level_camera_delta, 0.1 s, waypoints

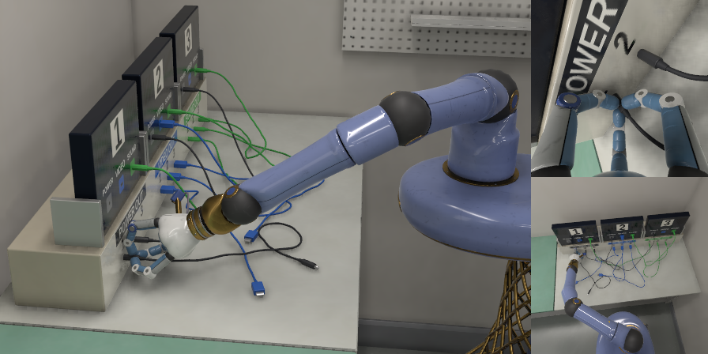R -250 805 1360, -84 52 13, 51 85 -8, 8, tips 0 -10 131, 10 6 131, -12 7 131. Base. Camera 1645, 0 42 91, 100 -1 0

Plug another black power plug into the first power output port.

R501499501500500500492t500501499i494498496m506498496 B500500500
